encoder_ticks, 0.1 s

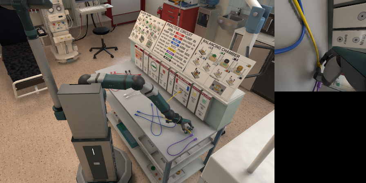R joints 98 80 65 -19 -58, -70 -739 853, -57 -39 -72, 56 -83 0, 2, tips 18 32 107, 19 55 109, 6 43 71. Torso joints 772. Base. Camera -916 -303 1978, 77 -3 -64, -4 -100 0
3168,2953,2787,1826,1388,2,18,32,107,19,55,109,6,43,71,772,0,0,2048

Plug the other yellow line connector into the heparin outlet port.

3168,2957,2781,1828,1388,0,20,50,97,23,34,94,6,43,68,771,0,0,2048
